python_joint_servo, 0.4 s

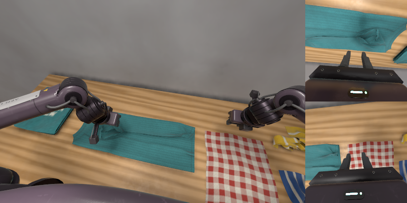R joints 54 61 -62 106 -73 -29 124, 513 -275 1036, 34 0 -94, 0 -100 0, 34. L joints 41 70 -56 128 -75 -35 136, 410 259 1034, 34 0 -94, 0 100 0, 34. Torso joints 891. Base. Head 12 52. Camera 129 20 1595, 61 12 -79, 20 -98 0
right.servo_j([0.947, 1.067, -1.082, 1.848, -1.277, -0.507, 2.160])
right.gripper.move(0.034)
left.servo_j([0.719, 1.225, -0.973, 2.233, -1.303, -0.614, 2.376])
left.gripper.move(0.034)
torso.move(0.891)
base.move(0.000, 0.000, 0.000)
head.move(0.202, 0.900)

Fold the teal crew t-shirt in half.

right.servo_j([0.946, 1.068, -1.082, 1.848, -1.278, -0.507, 2.161])
left.servo_j([0.720, 1.224, -0.973, 2.234, -1.303, -0.614, 2.377])
base.move(0.000, 0.000, -0.001)
